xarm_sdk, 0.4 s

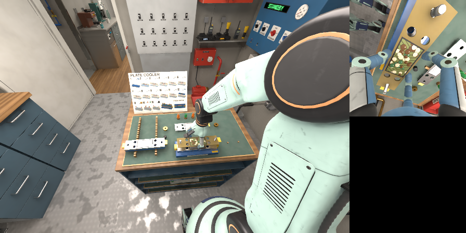R 373 51 105, 0 0 -100, 100 1 0, 69, tips 0 -47 147, 34 22 146, -34 22 147. Base. Head -5 49. Camera 46 204 680, 66 -5 -75, -8 -100 0
arm.set_servo_cartesian([373.0, 50.5, 104.8, -180.0, 0.2, 90.6])
arm.set_gripper_position(413)
arm.move_thumb(0.0, -46.8, 146.6)
arm.move_index(33.6, 21.8, 146.4)
arm.move_middle(-34.2, 21.9, 146.7)
base.move(0.0, 0.0, 0.0)
head.move(-4.6, 48.6)

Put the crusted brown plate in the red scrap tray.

arm.set_servo_cartesian([373.0, 50.5, 116.9, -179.9, 0.2, 90.6])
arm.set_gripper_position(322)
arm.move_thumb(0.0, -30.9, 143.9)
arm.move_index(30.6, 12.0, 144.8)
arm.move_middle(-30.0, 13.5, 145.1)
base.move(0.0, -0.1, 0.0)
